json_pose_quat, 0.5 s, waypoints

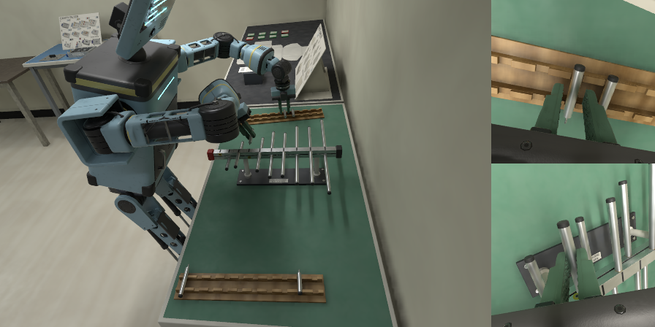R 391 45 148, 50 0 -87, 87 -1 50, 10. L 503 418 39, 2 0 -100, 99 10 2, 24. Base. Camera 581 -953 808, -17 77 -61, 98 12 -12
{"right": {"position": [0.391, 0.045, 0.148], "rotation": [0.183, 0.685, 0.681, 0.182], "gripper": 0.010}, "left": {"position": [0.503, 0.418, 0.039], "rotation": [0.006, 0.670, 0.743, 0.006], "gripper": 0.024}, "base": [0.000, 0.000, 0.000]}

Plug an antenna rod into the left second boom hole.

{"right": {"position": [0.391, 0.038, 0.131], "rotation": [0.183, 0.685, 0.681, 0.183], "gripper": 0.000}, "left": {"position": [0.503, 0.418, 0.025], "rotation": [0.007, 0.670, 0.742, 0.006], "gripper": 0.000}}
